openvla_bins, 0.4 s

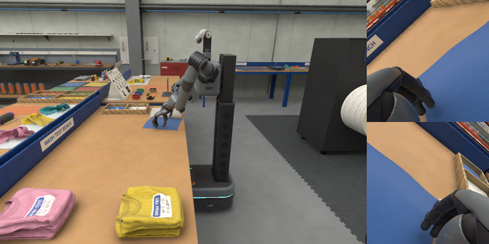R -132 -57 1817, -4 93 35, -99 -8 10, 34, tips 17 21 124, 26 71 125, 6 71 124, -15 72 121. L -163 20 1609, -4 93 36, 99 9 -13, 33, tips 17 -22 124, 26 -72 125, 6 -71 124, -15 -72 121. Base. Camera 606, 1 -94 -35

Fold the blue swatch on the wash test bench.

128 137 131 128 128 128 89 128 128 128 128 128 128 128 128 128 128 128 128 127 137 132 128 128 128 88 128 128 128 128 128 128 128 128 128 128 128 128 128 128 128
